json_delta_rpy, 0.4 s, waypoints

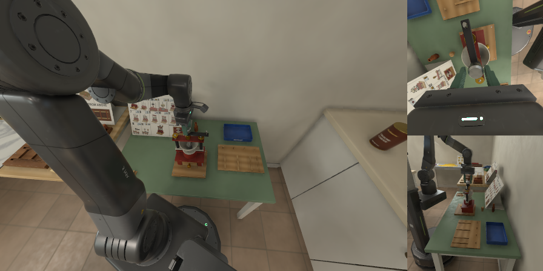R 148 -414 295, 0 0 -100, -30 95 0, 43. Base. Head -61 50. Camera -133 -69 776, 31 -56 -77, -88 -48 0

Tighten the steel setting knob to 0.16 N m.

{"arm": {"position": {"x": 0.4, "y": -0.3, "z": -0.2}, "rotation": {"roll": 0.1, "pitch": -0.1, "yaw": 55.2}}, "base": {"forward": 0.0, "left": -0.2, "turn_left": 0.0}}
